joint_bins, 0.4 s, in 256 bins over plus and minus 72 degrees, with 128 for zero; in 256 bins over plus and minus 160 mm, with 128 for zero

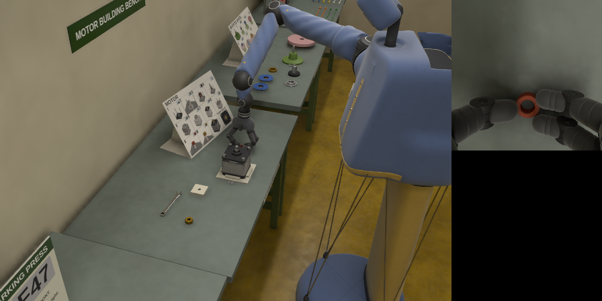R joints 98 47 -125 121 -62 -12 -9, 607 -270 11, 4 -1 -100, -98 19 -4, 16, tips 0 -21 160, 15 19 161, -15 17 161. Torso joints 753. Base. Camera 417 1676 1319, 11 -82 -56, -99 -14 0

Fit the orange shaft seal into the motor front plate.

129 128 128 128 127 129 128 3 128 132 126 128 125 126 128 125 126 128 128 128 128
